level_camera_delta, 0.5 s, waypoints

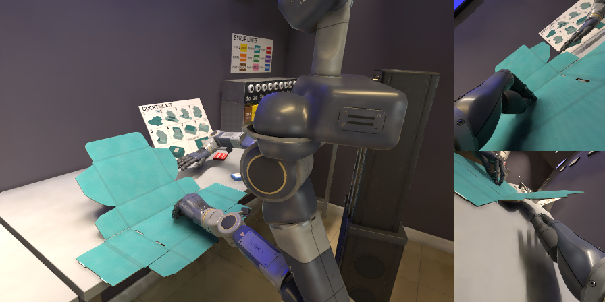R -130 501 1146, -27 88 -39, -50 -47 -73, 29, tips 55 104 74, 27 143 97, 4 154 102, -18 145 97, -40 122 85. L -114 476 799, -51 69 51, 49 72 -49, 0, tips 13 -51 121, 22 -47 125, 3 -53 127, -13 -47 122, -28 -49 110. Base. Camera 1368, 1 31 95, 100 -4 0

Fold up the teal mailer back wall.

R495501494500500500501i501501499m500500500r500500500 L498510501498500498500t503501500i499503499m501507497r501501500l500500500 B500500500
